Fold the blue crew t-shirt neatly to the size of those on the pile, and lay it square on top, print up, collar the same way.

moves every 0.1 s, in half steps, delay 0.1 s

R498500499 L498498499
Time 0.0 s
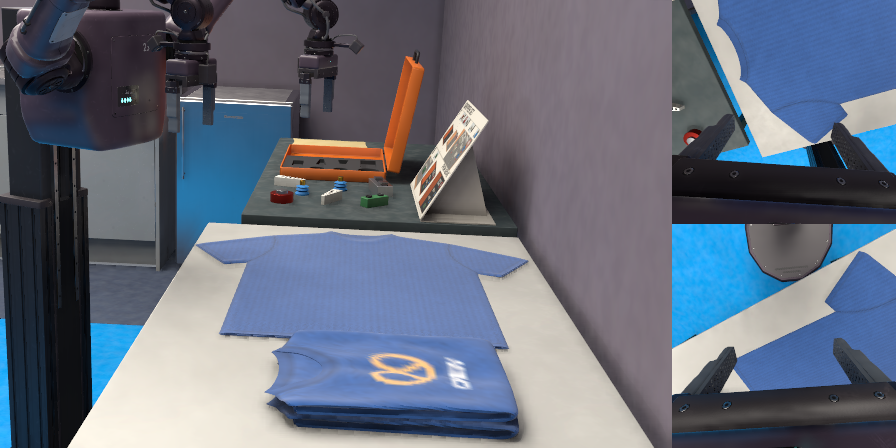C516 R434577679500600500540500592110e399503614 L492577751500600499462499407110e444495809

E491498
E469493
E437485
E404478
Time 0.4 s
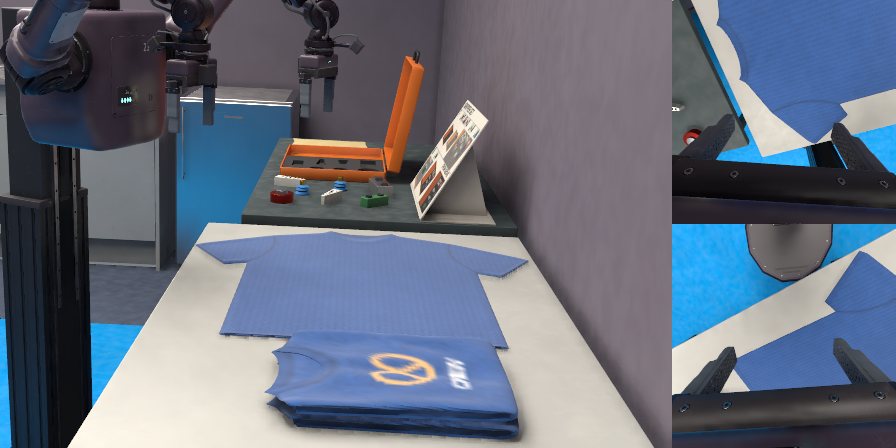C516 R434577679500600500540500591110e400503614 L492577751500600499462499407110e445495809

R496498499 E379472
E365469
E364468
E376471
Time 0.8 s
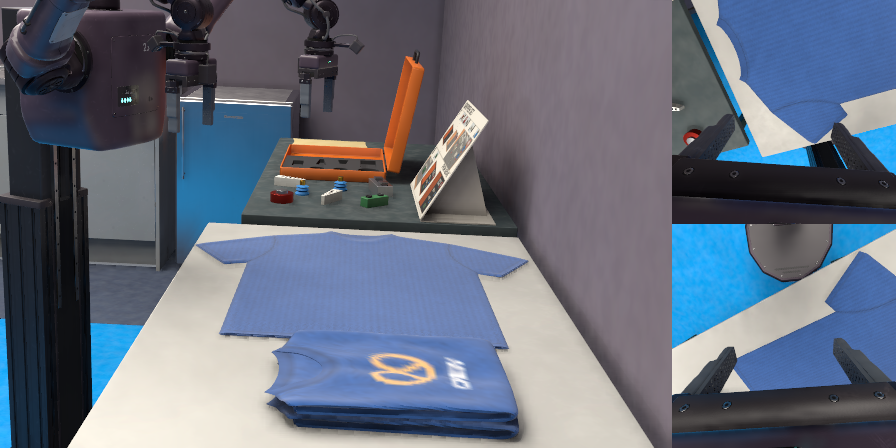C516 R434577679500600500540500592110e399503614 L492577751500600499462499407110e445495809

E400477
E434485
hold
hold
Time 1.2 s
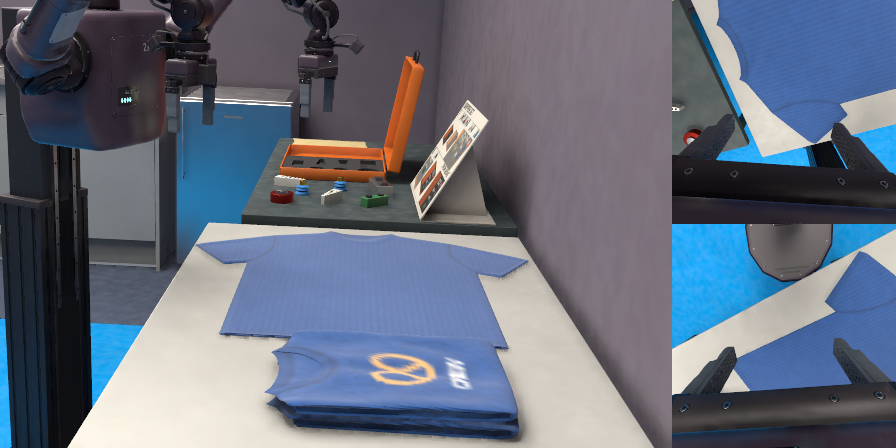C516 R434577679500600500540500592110e399503614 L492577751500600499462499407110e445495809

hold
hold
hold
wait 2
B498497503
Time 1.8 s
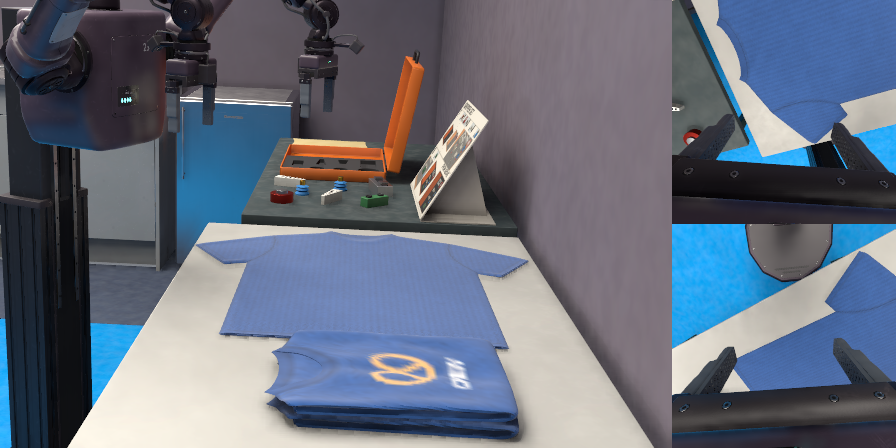C516 R434577679500600500540500592110e399503614 L492577751500600499462499407110e445495809

B493490510
B485480519
L489494496 B479470528
B473462536
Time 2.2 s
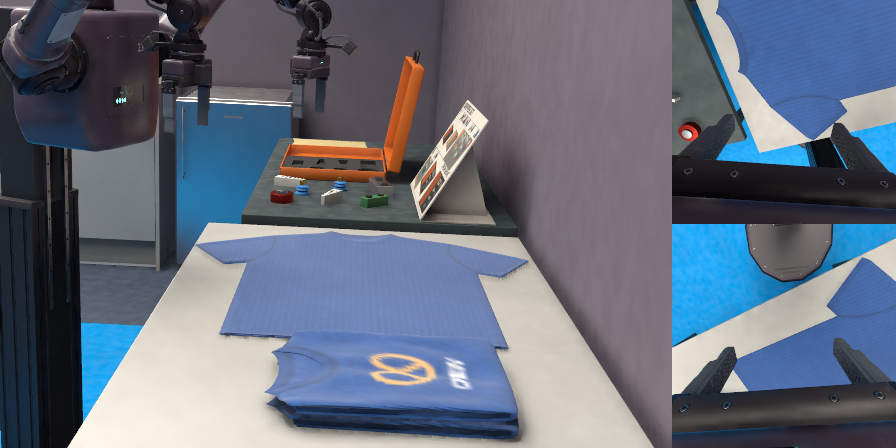C516 R429577678500600500535501594110e396503610 L482577753499600499467499406110e431495807

B469456542
B466451546
B466449549
B466449550
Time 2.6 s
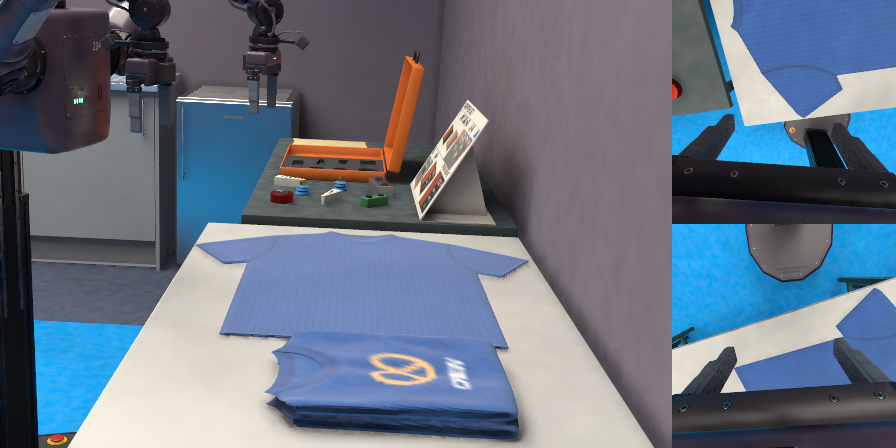C516 R414577672500600500524500597110e392503603 L458576753500600499479499402110e406495803

B467451547
B469455543
B473461538
B478468531
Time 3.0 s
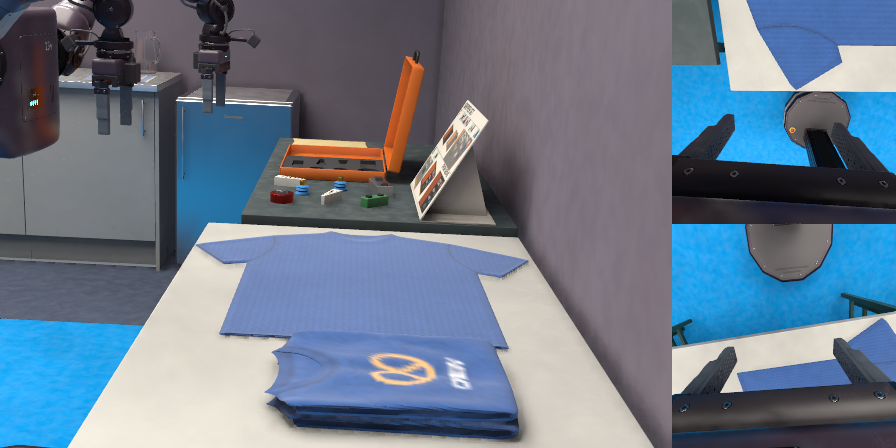C516 R399577665500600500510500600110e388503593 L432576751500600499493499400110e372495793

B484477522
B490488512
hold
hold
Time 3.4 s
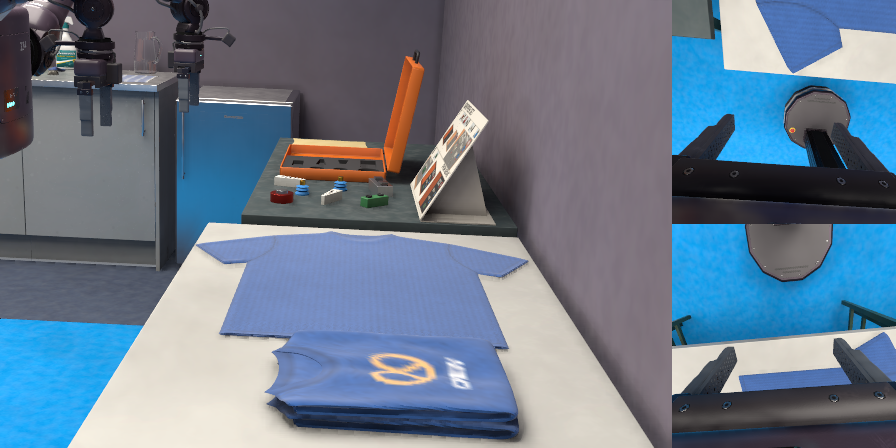C516 R394577660500600500504500600110e386503588 L421576749500600500499500400110e356495786

hold
hold
hold
hold
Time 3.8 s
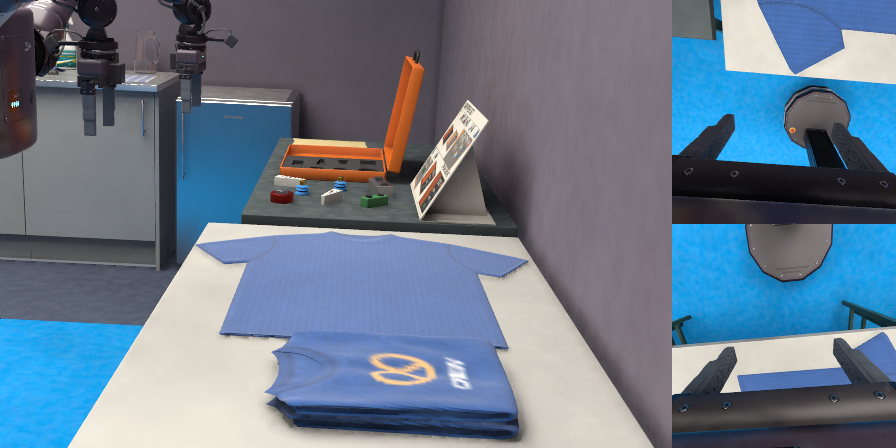C516 R394577662500600500504500600110e386503588 L421577750500600499499499400110e356495786

hold
hold
hold
hold
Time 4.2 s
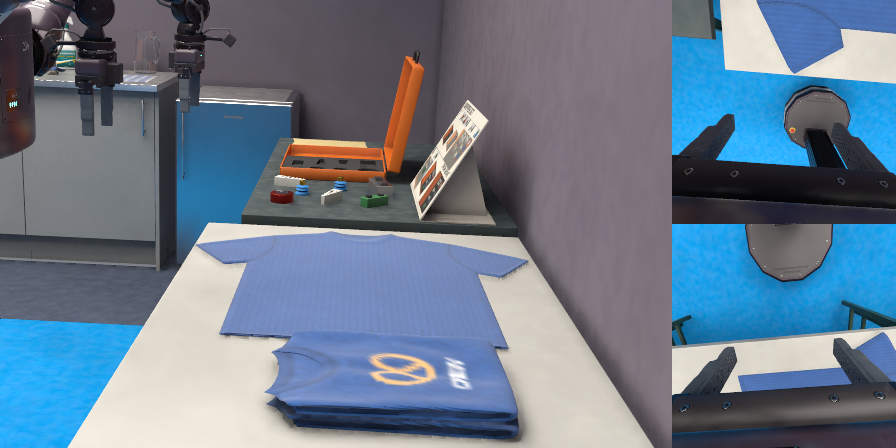C516 R394577661500600500504500600110e386503588 L421577750500600499499499400110e356495786

E505499
E525499
E556498
E589496
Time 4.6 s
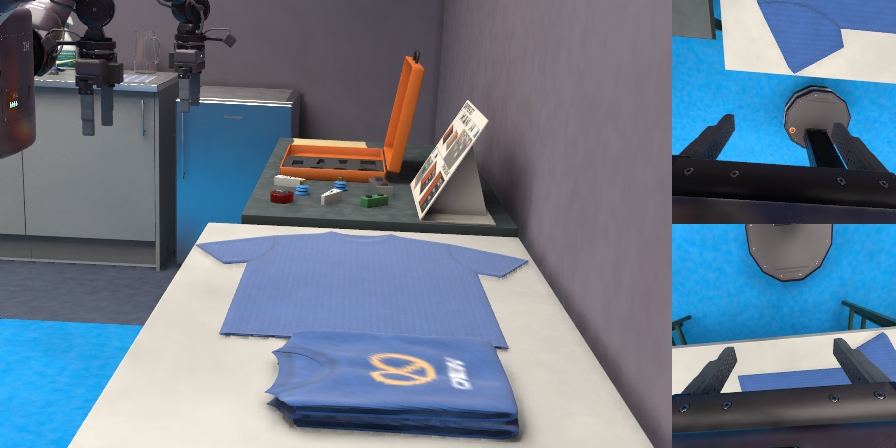C516 R394577661500600500504500600110e386503588 L421577750500600499499499400110e356495786

E615495
E627495
E624495
E605496
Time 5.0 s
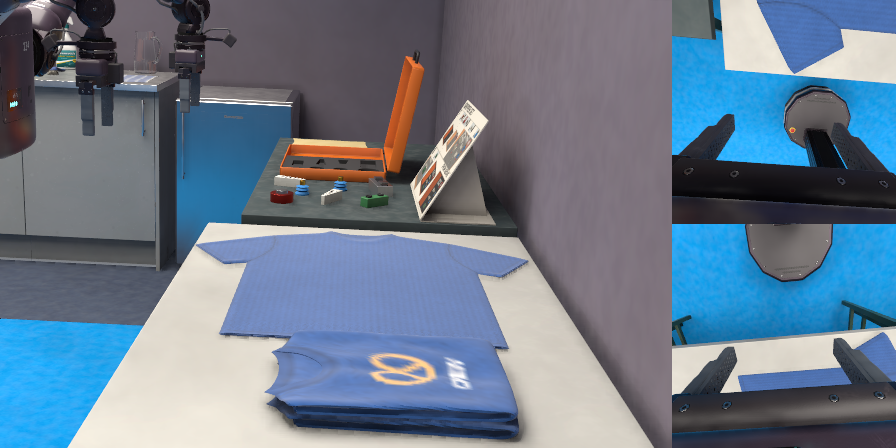C516 R394577661500600500504500600110e386503588 L421577750500600499499499400110e356495786

E572497
hold
hold
hold
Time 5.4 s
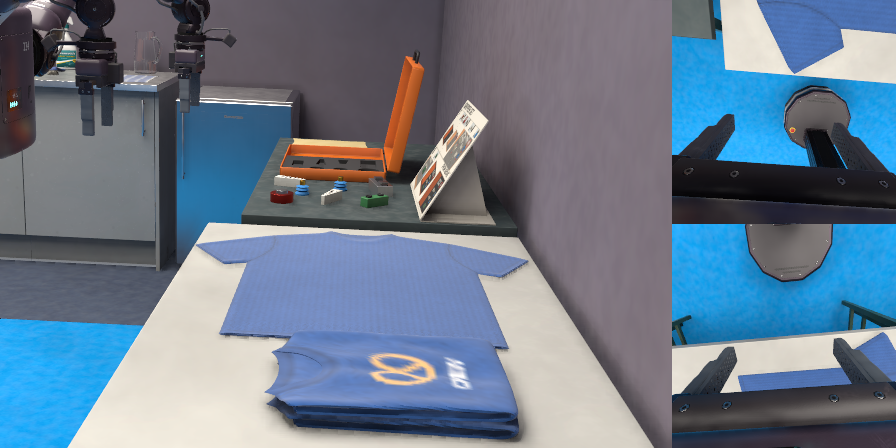C516 R394577661500600500504500600110e386503588 L421577750500600499499499400110e356495786

hold
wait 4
L498498502
L498498510498498498500
L500496516498498496500
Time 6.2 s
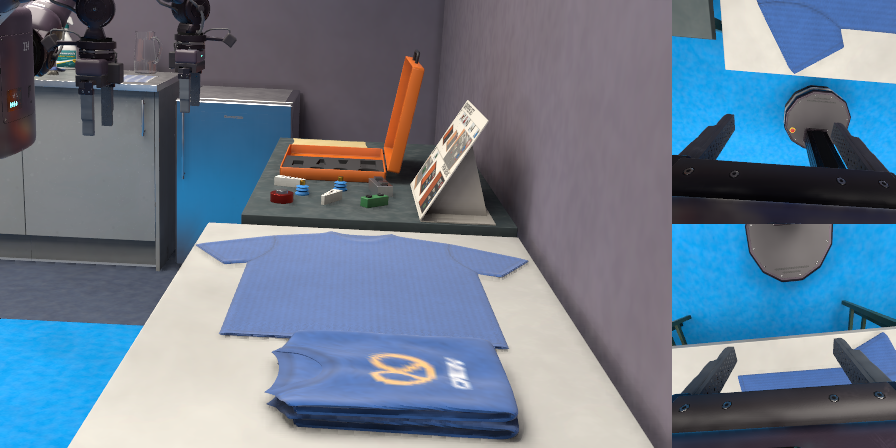C516 R394577661500600500504500600110e386503588 L421577750500600499499499400110e356495786

L501496524498498494500e484506510
L499498530496498494500e478508513
L499500534494498494500e476512517
L499502540494498492500e475518521
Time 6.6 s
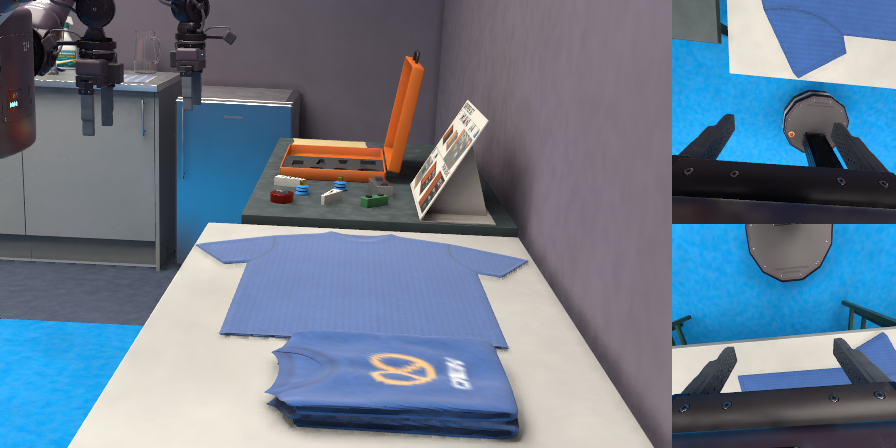C516 R394577661500600500504500600110e386503588 L422576756504600496500496400110e350498790

L499504544494496490500e471522525
L497508544494498490500e471528525
L497514544492500490500e471534527
L495520540490500490500e471542529
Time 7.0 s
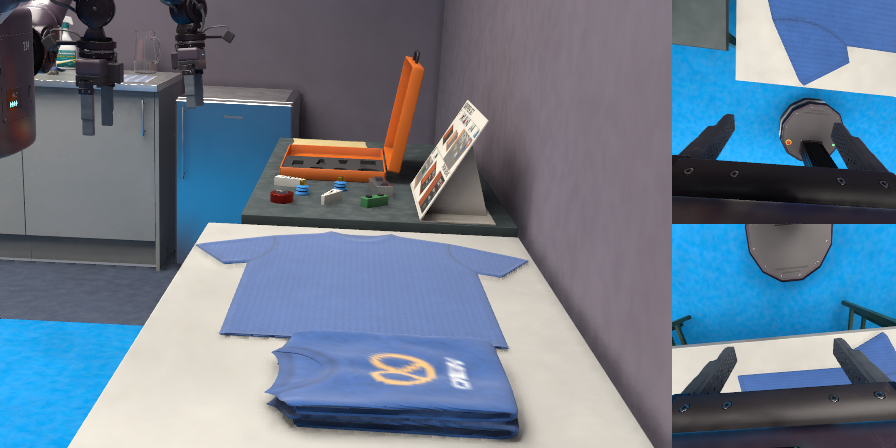C516 R394577662500600500504500600110e386503588 L422578765510599491501491400110e344503795

L495526536490502490500e473546529
L495534530488504490500e477550527
L497540520488508490500e481558527
L500546508488510490500e489562524
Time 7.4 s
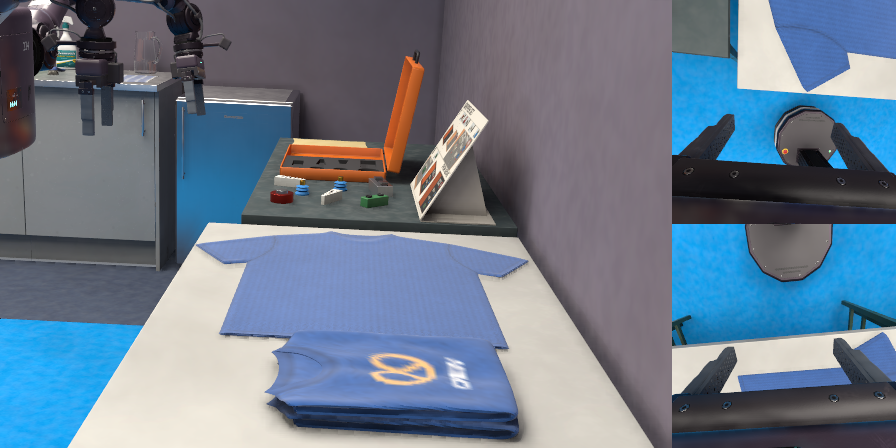C516 R394577662500600500504500600110e386503588 L422584774517597481499481402110e337513802

L502552496488512492500e499564522
L502556484486516492500e503568520
L503558472486520492500e508572518
L505556460488524494500e524572513
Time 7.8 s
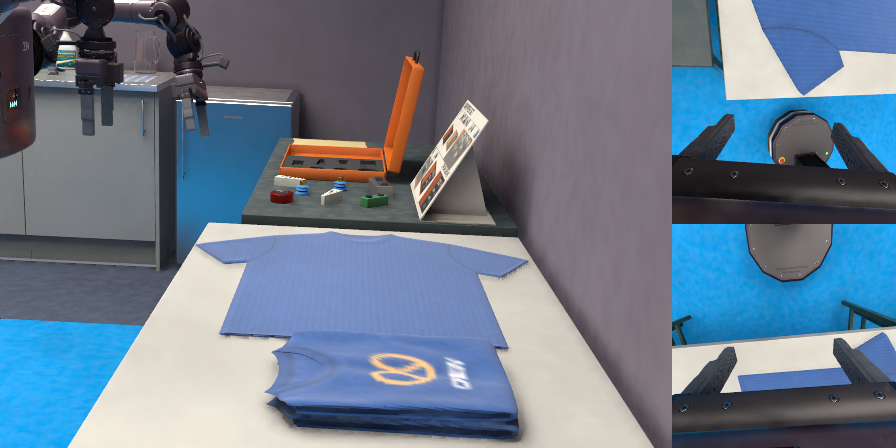C516 R394577662500600500504500600110e386503588 L423596774521593469487471405110e335528807

L507556448490526494500e532568509
L510554438490528494500e540564505
L512550430492532494500e548558501
L510548426496536494500e554552497
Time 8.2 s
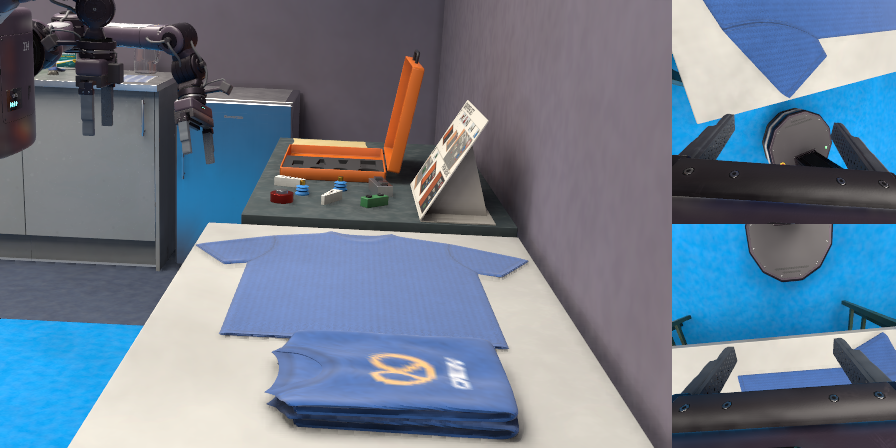C516 R394577662500600500504500600110e386504588 L425609763517589457467464413110e341542809

L508542424498538492500e558542492
L508534424500540492500e564528488
L506532428504542492500e570516484
L504528436508542490500e568508482
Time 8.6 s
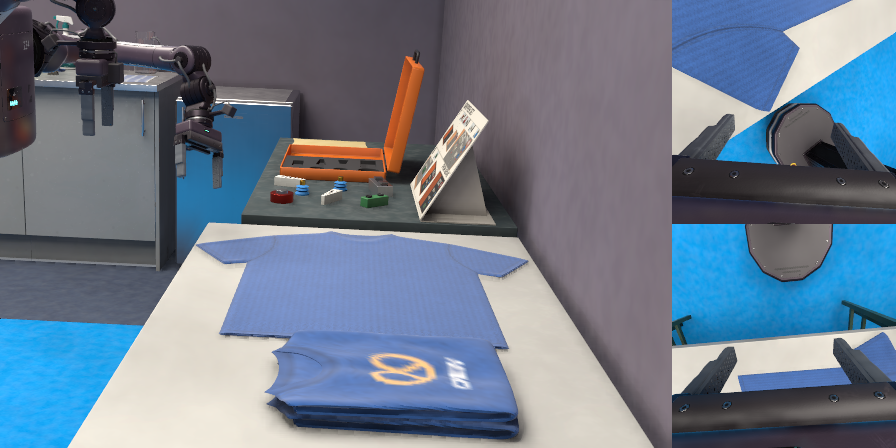C516 R394577662500600500504500600110e386503588 L427619747507587451441464427110e354551807

L502526444512540490500e565502478
L503524454514540490500e565492476
L503520464516540492500e563484472
L503516476518538492500e559480472
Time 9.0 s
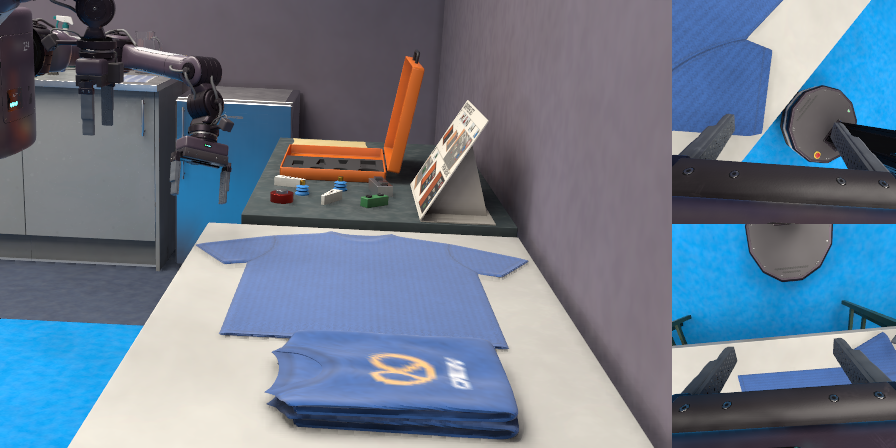C516 R394577661500600500504500600110e386504588 L429626733498591458416476451110e371550801

L504514486518536492500e551474473
L508512498520534489500e545466475
L508508504522530491500e543462473
L510504510522528491500e537466473
